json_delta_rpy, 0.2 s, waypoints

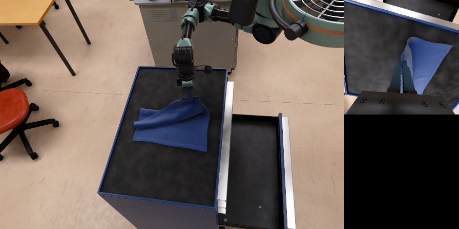R 391 -76 1067, -1 -1 -100, 60 80 -1, 4. Camera 748 535 1971, -23 -53 -82, -81 57 -15

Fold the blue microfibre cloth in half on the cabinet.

{"arm": {"position": {"x": 33.3, "y": 64.8, "z": 7.0}, "rotation": {"roll": 0.3, "pitch": -0.1, "yaw": 16.0}, "grip": 0.02}}
